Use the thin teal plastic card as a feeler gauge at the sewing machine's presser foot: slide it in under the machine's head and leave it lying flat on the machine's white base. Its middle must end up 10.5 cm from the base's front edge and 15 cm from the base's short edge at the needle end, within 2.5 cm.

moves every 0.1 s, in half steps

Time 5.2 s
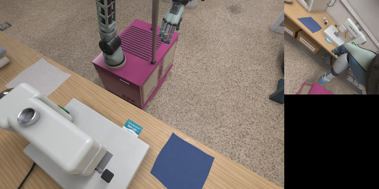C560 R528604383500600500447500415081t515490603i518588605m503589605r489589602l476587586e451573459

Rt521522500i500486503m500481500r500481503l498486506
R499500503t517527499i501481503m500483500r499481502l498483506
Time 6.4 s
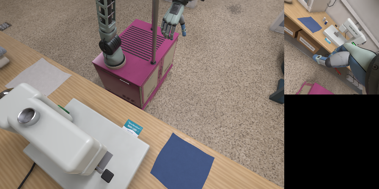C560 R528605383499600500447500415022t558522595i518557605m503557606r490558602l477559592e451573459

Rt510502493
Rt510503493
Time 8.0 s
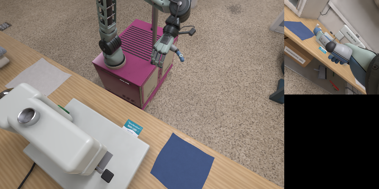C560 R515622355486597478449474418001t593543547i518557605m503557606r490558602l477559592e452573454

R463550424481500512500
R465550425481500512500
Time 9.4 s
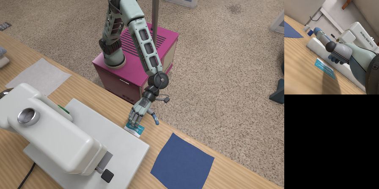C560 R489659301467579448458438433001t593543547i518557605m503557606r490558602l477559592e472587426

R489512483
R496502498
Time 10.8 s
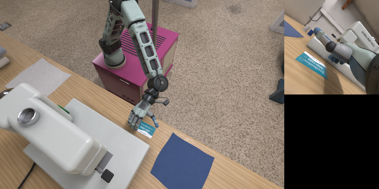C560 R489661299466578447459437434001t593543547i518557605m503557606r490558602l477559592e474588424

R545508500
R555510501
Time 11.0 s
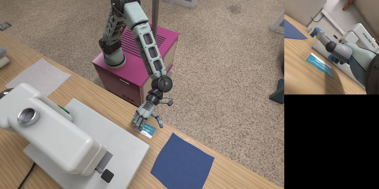C560 R494662299466578447459437434001t593543547i518557605m503557606r490558602l477559592e476590423

R545512500
R526514500
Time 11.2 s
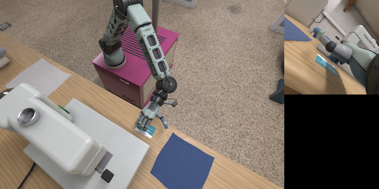C560 R499664299466578447459437434001t593543547i518557605m503557606r490558602l477559592e479592422

R513516501
R504520502
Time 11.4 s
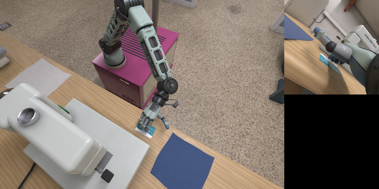C560 R500666299466578447459437434001t593543547i518557605m503557606r490558602l477559592e480593421

R504516510497500502500
R511508521492500505500
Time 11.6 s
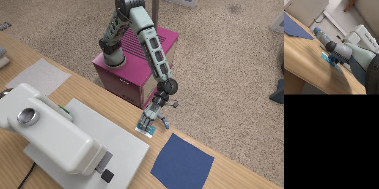C560 R501667300465576445459435436002t593543547i518557605m503558606r490558602l477559592e481594421

R521504534486500509500m500498499
R525504543483500511500m500496498
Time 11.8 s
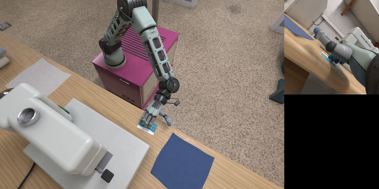C560 R503668303463572441462430439002t593543547i518557605m503558605r490558602l477559592e484594422

R527504547481500512500i499499500m500495498
R530504547481500512500i499498500m500494498
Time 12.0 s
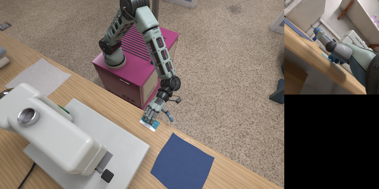C560 R506668308460565436465424444001t593543547i518557605m503556605r490558602l477559592e487595424

R527504542483500511500m500494499e534512521
R520504535486500509500i500498500
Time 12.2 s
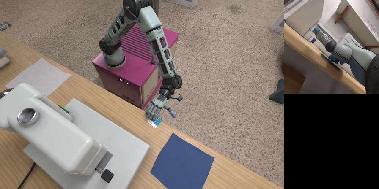C560 R509668312457560432468420449000t593543547i517556605m503556605r490558602l477559592e490596427

R512504523492500505500m501497501
R505502511
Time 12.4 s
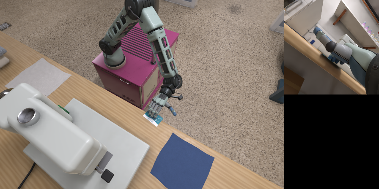C560 R509668314457558431469418451001t593543547i517557606m503557606r490558602l477559592e492597428

Ri501498499
Rm500495498
Rt500499502m500496498r500498500l500503500
R502500503t493486523i499500500m499497499l500501500
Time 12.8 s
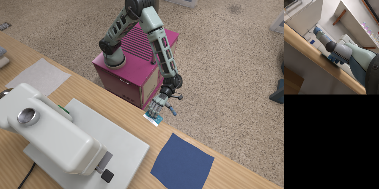C560 R510668314456557431470418452001t593543547i518556605m504557606r490557602l477560592e492597428

R503500505t477477540i499501500m500498499
R502500506t456474547m500498499l501500500
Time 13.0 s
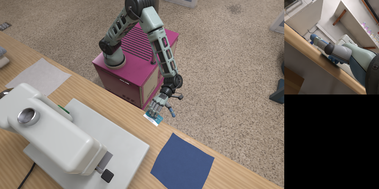C560 R510668314456557431470418451014t586531568i517557605m503557606r490556602l477561592e492597428

R500500504t436481537l500501500
R499496503t440490519m500498499
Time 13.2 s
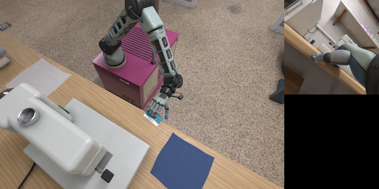C560 R510669315456557431470418451031t552514598i517558605m503558606r490556602l477561592e492597428

R499488503t461496506l500505500
R499482503
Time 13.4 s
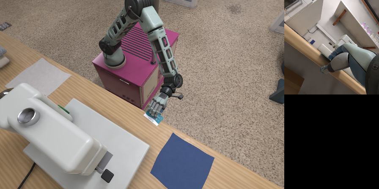C560 R510668315456558431470418451033t517512605i517557605m503556605r490556602l476562592e492596429

R498482504t495506500l501504500
R498488504
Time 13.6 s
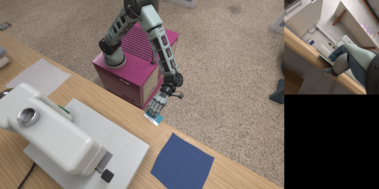C560 R510666315456558431469418451032t513512604i517557605m503556605r490556602l477565592e491595429

R497494502t501514498i500493499m500496499
Rt500504500i500498500m500499500l500497500
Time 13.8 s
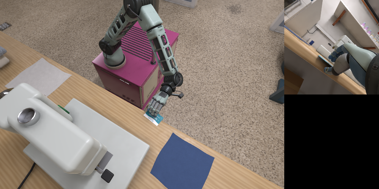C560 R510666315457558431469418451025t513518604i517556605m503555605r490556602l477566592e491595429

Rt500505500l500496500
R499498503t501514496i500494498m500497499l500492500
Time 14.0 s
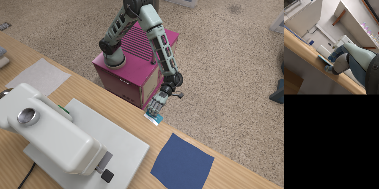C560 R510666315457558431469418451021t513521604i517554605m503554605r490556602l477563592e491595429

Rt500502500i500501500m500501500l500497500
Rt500503499i500498500m500499500r500499500
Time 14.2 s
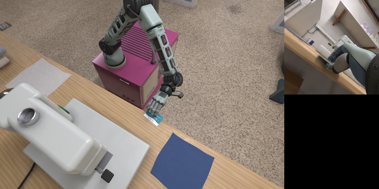C560 R510666315457558431469418451011t513528603i517551604m503553604r490556602l477560592e491595429

Rt499504502i500488497m500486495l500499500
Ri500487497m500486495
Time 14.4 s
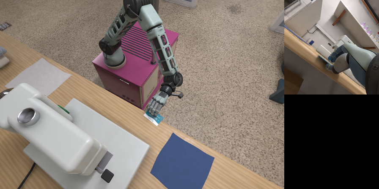C560 R510666315457558431469418451010t513528603i517550604m503551604r490555602l477560592e491595429

Rt500505501i500488496m501488495
Rt500504500i500493497m501494497
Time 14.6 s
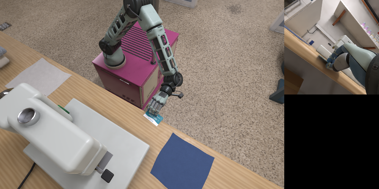C560 R510666315456558431469418451000t512529605i517542602m503543601r490555602l477559592e491595429

Rt500508499i499490495m501491495
Rt501512498i499488494m500489494
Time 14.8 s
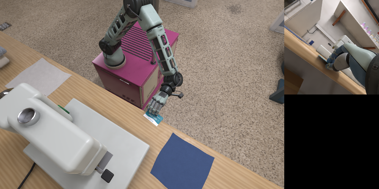C560 R510665315456558431469418451000t512528606i517540601m504541600r490555602l477559592e491595429

Rt501517496i499487493m501488492
Rt502522493i500488493m500488492
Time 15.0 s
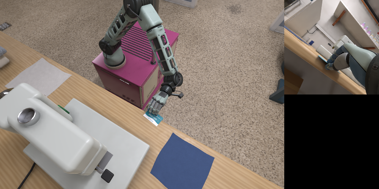C560 R510665315456557431470418451000t512526607i516537601m504539599r490555602l477559592e491595430

Rt502525491m500490492
Rt501526491i499491493
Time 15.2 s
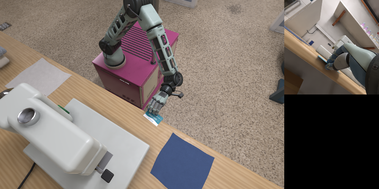C560 R510665315456557431470418452000t512526606i517537600m504538598r490555602l477559592e491595430

hold
hold
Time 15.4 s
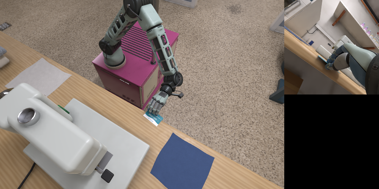C560 R510665315456557431470418452000t512527606i518538600m504538598r490555602l477559592e491595430

R497482499
R492462495
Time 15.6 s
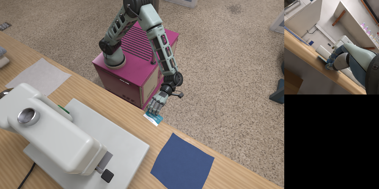C560 R510664315456557431470418452000t512528606i518537600m504537598r490555602l477559592e490594430

R477448491
R466444488
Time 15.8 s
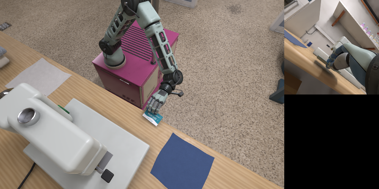C560 R507659314456557431469418451000t512530606i518536599m504537598r490555602l477559592e487592431

R465450489
R470462490
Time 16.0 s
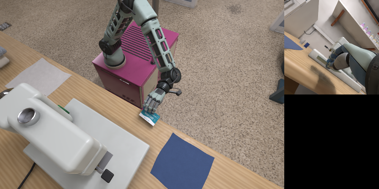C560 R504653312456558431469418451000t512530606i518536599m504537598r490555602l477559592e483590432

R483478496
hold
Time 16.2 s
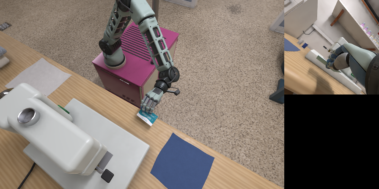C560 R502651312456558431469418451000t512530606i518536599m504537598r490555602l477559592e481588432

hold
hold
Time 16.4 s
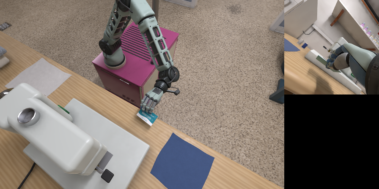C560 R502651312457558431469418451000t512529606i518536599m504537598r490555602l477559592e481588432

R480490494
R455482486
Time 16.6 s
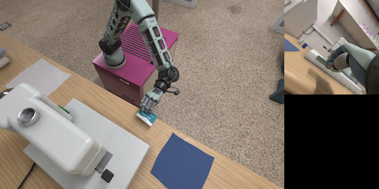C560 R501651311457558431469418451000t512529606i518536599m504537598r490555602l477559592e480588432

R435474480
R426474473
